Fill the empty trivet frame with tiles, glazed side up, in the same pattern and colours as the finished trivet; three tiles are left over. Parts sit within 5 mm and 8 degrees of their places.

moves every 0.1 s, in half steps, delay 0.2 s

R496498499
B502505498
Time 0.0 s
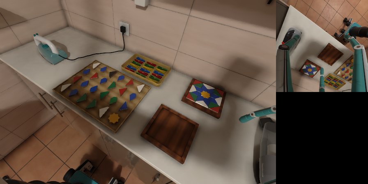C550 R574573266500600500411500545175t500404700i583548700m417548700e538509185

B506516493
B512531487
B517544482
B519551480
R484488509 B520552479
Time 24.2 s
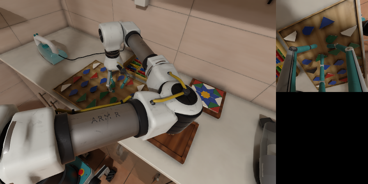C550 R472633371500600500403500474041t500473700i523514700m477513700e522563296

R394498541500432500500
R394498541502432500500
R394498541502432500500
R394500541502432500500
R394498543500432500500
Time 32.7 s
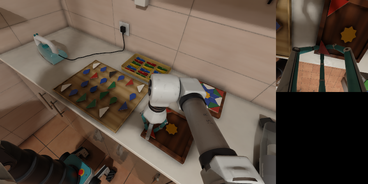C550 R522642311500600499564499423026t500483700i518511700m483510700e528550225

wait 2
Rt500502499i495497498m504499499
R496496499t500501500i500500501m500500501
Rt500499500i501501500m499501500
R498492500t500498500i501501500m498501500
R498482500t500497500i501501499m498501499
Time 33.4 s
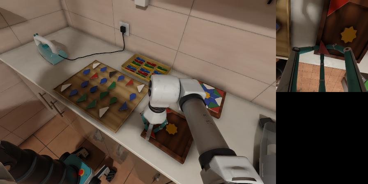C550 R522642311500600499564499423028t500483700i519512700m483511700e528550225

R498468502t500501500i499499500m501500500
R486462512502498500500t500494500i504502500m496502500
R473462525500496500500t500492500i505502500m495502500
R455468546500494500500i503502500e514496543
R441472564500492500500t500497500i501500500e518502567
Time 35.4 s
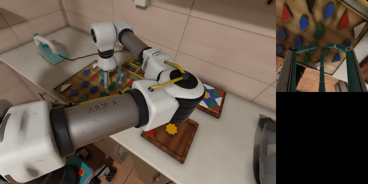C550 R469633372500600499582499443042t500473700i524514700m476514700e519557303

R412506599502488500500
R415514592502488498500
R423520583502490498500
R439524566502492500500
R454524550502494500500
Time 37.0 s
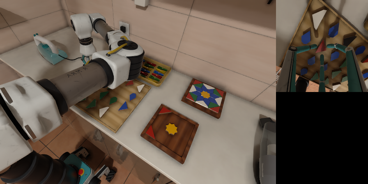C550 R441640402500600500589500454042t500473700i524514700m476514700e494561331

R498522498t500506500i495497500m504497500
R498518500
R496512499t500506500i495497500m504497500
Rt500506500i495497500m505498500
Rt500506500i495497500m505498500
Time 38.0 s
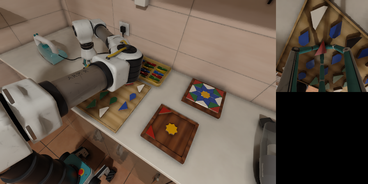C550 R441646402500600500589500454027t500481699i517510700m482510700e494564331

R498482500
R499464496
R509450487500504500500
R521444474500506500500
R541450455500510500500
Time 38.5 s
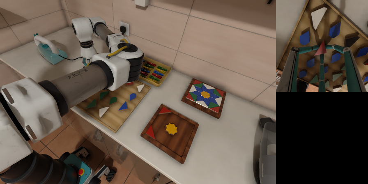C550 R442641401500600500588500453027t500481699i517510700m482510699e495561330

R556458439500514500500
R573470424498518500500
R584478412498520500500
R591488405498522500500
R594492404498522500500i494495498
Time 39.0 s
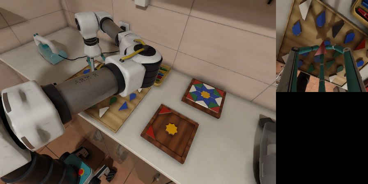C550 R455633388500600500583500444027t500481699i517510700m482510699e509557317

R592498403498522500500
R589498405498522500500
R589500407498522500500
R591498407498522500500
R591498405498522500500e542486374
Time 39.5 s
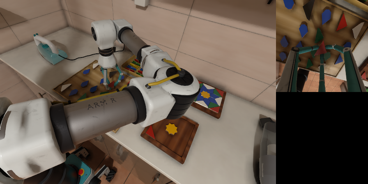C550 R478633365500600500571500429027t500481699i517510700m482510699e525557293

R592496403500522500500
R592498403500522500500
R592498403498522500500
R592498403498522500500
R589498405498522500500
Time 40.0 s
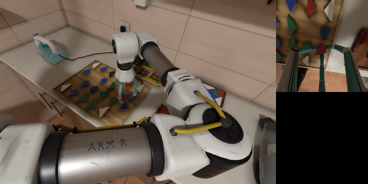C550 R499633344500600500558500419027t500481699i517510700m482510699e532554265

R589496405498522500500
R591496405498522500500
R591498405498522500500
R591500405500522498500
R591498405500522498500
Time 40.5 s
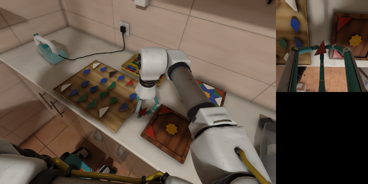C550 R518633326499600499545500411027t500481699i517510700m482510699e531551239

R591498405500522498500
R592500403498522500500
R589502405498520500500
R584506410500520498500
R577512419500518498500
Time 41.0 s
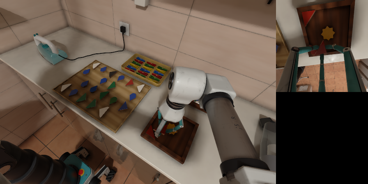C550 R539633305500600499530499404027t500481699i517510700m482510699e526547218

R561514434500514498500
R546516450500512500500
R528512469
R514508482
R503502493500502498500
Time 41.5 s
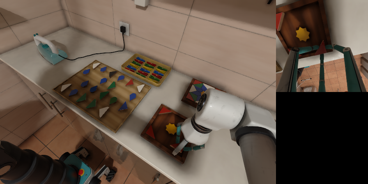C550 R553637291499600500519500402027t500481699i517510700m482510699e522544210

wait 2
R496498499
hold
Ri494495498m506495498
R496504499
R496510499500498500500
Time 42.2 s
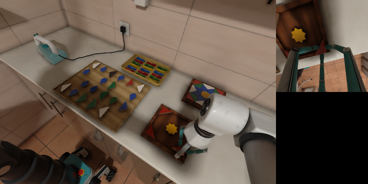C550 R553638290500600500518500402027t500481699i517510700m482510699e521544209

R496516499
R496514501
R496512501
R496508501500500500500
R498506500
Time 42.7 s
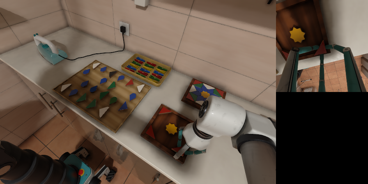C550 R553641290500600500519500402027t500481699i517510700m482510699e522545210

hold
R498500500
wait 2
Rt500503499i497497499m503498499
R496496499t500499500i500500501m500500501
R496494499i501501500m499500500
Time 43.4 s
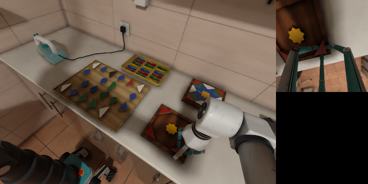C550 R553642290500600500519500402027t500481699i517510700m482510699e522545210

R496492499t500499500i502501500m499501500
R496482499t500498500i502501499m498501499
R495470503t500501500i500499500m500500499
R487462514500506500500t500495500i504502500m496502500
R480460531500512500500t500495500i504503500
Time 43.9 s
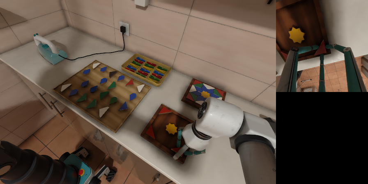C550 R553640290500600500519500402032t500478700i519511699m480511699e522545210

R467466555500520500500i504503500
R457472577500526500500t500498500m499501500
R445482597500534500500
R436486612500540500500e535516584
R431492619500542500500e534514598
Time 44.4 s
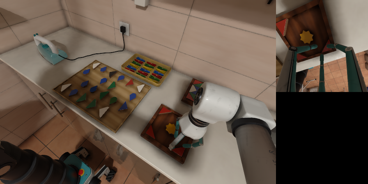C550 R546634303500600500504500400041t500473700i523513700m477513699e525547217

R430494621500544500500
R428496621500544500500
R429496619500544500500
R429496619500544500500
R431496619500544500500
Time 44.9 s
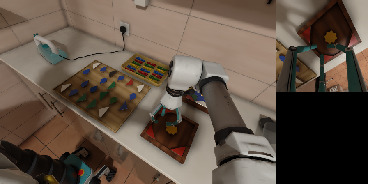C550 R533633327499600500474500403041t500473700i523513700m477513699e532550241

R432498619500544500500
R432498619500544498500e495508621
R432500619502544498500e487510620
R431500619502544498500e479512620
R431504619502544500500e471516621
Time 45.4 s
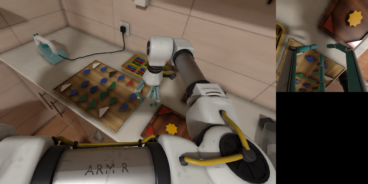C550 R517633356500600499441499419041t500473700i523513700m477513699e532553269

R431508617500542500500
R436514610500540500500
R442518599502536498500
R452524579502530498500
R464524560502522498500
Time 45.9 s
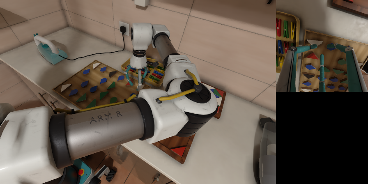C550 R504635379499600499420499439041t500473700i523513700m477513699e524557295

R476520538502514498500
R486514522502508500500
R492506509
hold
hold
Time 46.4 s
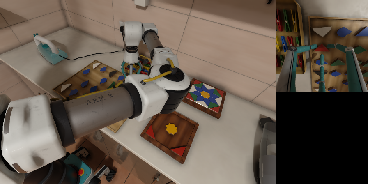C550 R498640390499600500413499451041t500473700i523513700m477513699e519559303

hold
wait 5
R498506498
R498516500
R496522499
R496522499t500503500i497498500m502499500
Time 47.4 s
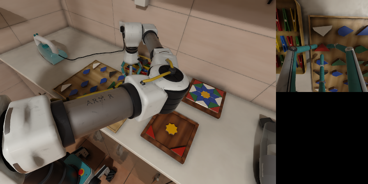C550 R498641390499600500413499451041t500473700i523513700m477513699e519560303

R496520499t500505500i496497500m504498500
R496516499t500505500i495497500
Rt500505500i495497500m504498500
Rt500505500i495498500m504498500
Rt500505500i495497500m504498500
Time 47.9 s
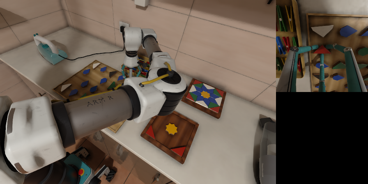C550 R498646390499600500413499451030t500479700i518510700m481511699e518562303

Rt500502499i498499499m501499499
Rt500505498i493496497m507496498
R498496500i492495497
R498482498
R501464496i493496498m507496498
R510450488500498498500
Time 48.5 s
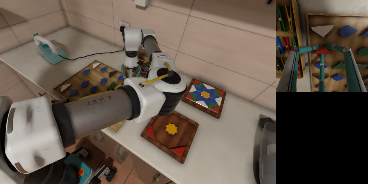C550 R498645390499600500413499451026t500481699i516509699m482510699e518562303

R523444476500494498500
R543448455500486500500
R560456440498482500500
R580470424498476500500
R590480413500474500500
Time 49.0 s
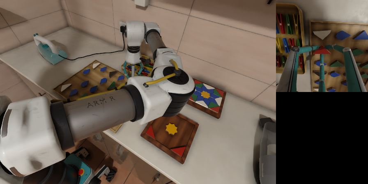C550 R504636385500600500415500447026t500481699i516509699m482510699e523557296

R597488407500472500500
R600494403500472500500
R600498405498472500500
R601498405498472500500
R600496405498472500500
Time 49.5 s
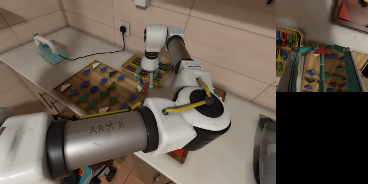C550 R525633366500600501428500431026t500481699i516509699m482510699e531554275

R600494405500472500500
R600494405500470500500
R600496405500470500500
R598500405498472500500
R597504407498472498500
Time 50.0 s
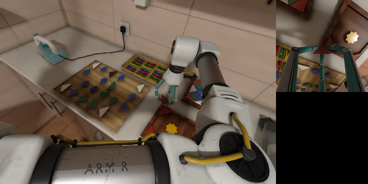C550 R548633345499600500445500417026t500481699i516509699m482510699e533553256

R590508413500474498500e499492451
R582512424500476498500
R565514439500480500500
R549514454500486500500
R530512469500490498500t500503499i495499499m506497498
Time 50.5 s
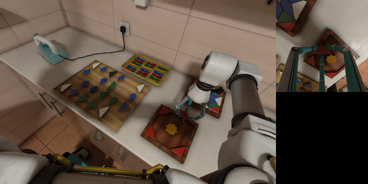C550 R570635325500600500464500407026t500481699i516509699m482510699e532551244

R516508481
hold
R501500496i495498498
hold
hold
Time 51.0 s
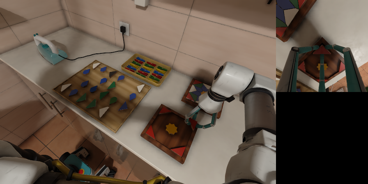C550 R574637321500600500468500405027t500481699i516510700m482511699e532552242

hold
hold
hold
R494496499
hold
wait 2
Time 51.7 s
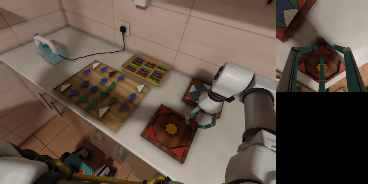C550 R574638321500600500468500405027t500481699i516510699m482511699e532552242

R496504499500498502500
R496512499
R496516499
R498516500
R498510500
R496508499
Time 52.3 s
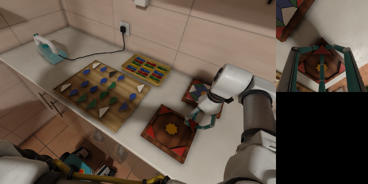C550 R574640321499600500468499405027t500481699i516510699m482511699e532553243

R496504499
R496504499
hold
hold
hold
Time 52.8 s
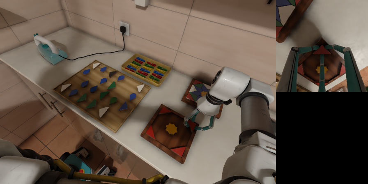C550 R574642321499600500468500405027t500481699i516510699m482511699e532553243

R496496499t500502499i497498499m505497498
Rt500501500i499499500m502499500
R496494499t500499500i501500500m499500500
R496490499t500499500i501501500m499501500
R496480499t500498500i502502500m498501500
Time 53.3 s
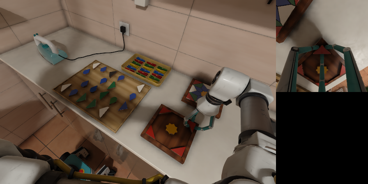C550 R574642321499600500468499405029t500480699i517510699m481511700e532553243

R494468501500498498500t500501500i500501500m500500499
R486462512t500497500i503502500m498501500
R473460523500494500500t500493500i506503500m495503500
R453466542500492500500
R436472559500488500500m497502500
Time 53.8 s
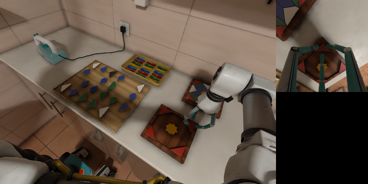C550 R572637322500600500470500405036t500476699i521512699m479512699e532552243

R421480574500486500500
R411484585500484500500
R404490590500482500500e504502566
R403494592500482500500
R402496589500482500500
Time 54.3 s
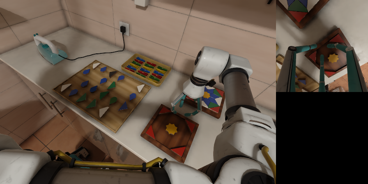C550 R554633340500600500482500402043t500472699i524514699m476514699e533552252

R402496589500482500500
R402496589500484500500
R401498591500484500500
R401502593500482500500
R401506593500482500500
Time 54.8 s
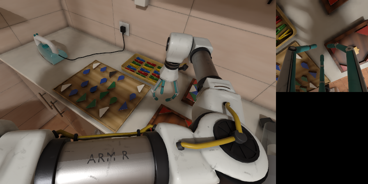C550 R533633360500600499495499400043t500472699i524514699m476514699e532553269

R408514586500484500500
R418520576500486500500
R433524561502488500500
R448524547502490500500
R468522531e486510530
